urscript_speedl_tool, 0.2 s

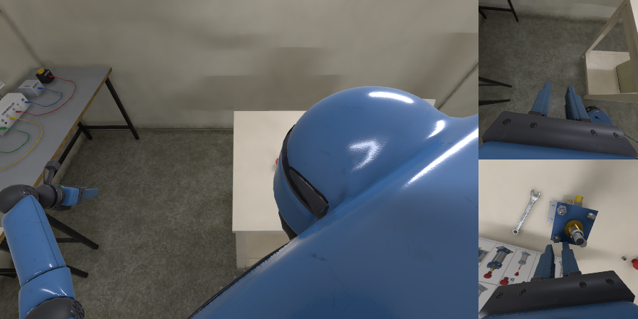R 545 710 569, 2 100 2, -93 3 -37, 18. L -521 669 380, 9 82 56, 99 0 -16, 30. Base. Head -48 52. Camera 876, 0 79 62, 100 0 0

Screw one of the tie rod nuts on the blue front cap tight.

speedl(in_tool([0.063, 0.020, 0.000, -0.08, 0.01, -1.40]), a=5) # right
rq_move(206) # right
speedl(in_tool([0.000, 0.000, 0.000, 0.00, 0.00, 0.00]), a=5) # left
rq_move(173) # left
set_base([0.000, 0.000, 0.00])
set_head([0.00, 0.00])
